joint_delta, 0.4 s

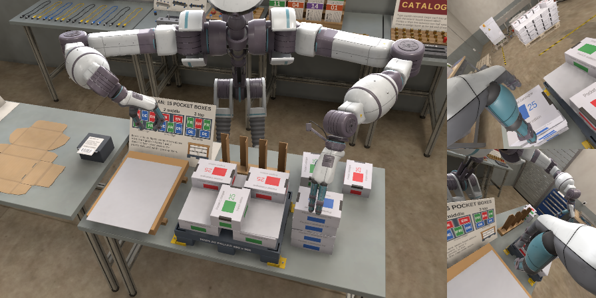R joints 128 86 -92 123 128 -79 -62, 473 -341 1086, 0 0 -100, -14 99 0, 31, tips 21 32 153, 30 83 155, 6 84 154. L joints 123 65 -100 111 71 -52 35, 741 278 992, 0 -1 -100, -95 32 0, 119, tips 22 13 152, 30 -128 154, 6 -130 155. Torso joints 436. Base. Camera 1657 38 2035, -74 -6 -67, -4 100 -5

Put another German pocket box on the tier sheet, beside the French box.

R498500499500499501499499t500500500i500501500m500500500 L490505496502467496537500t500500500i500499500m500500500 T502 B500500500
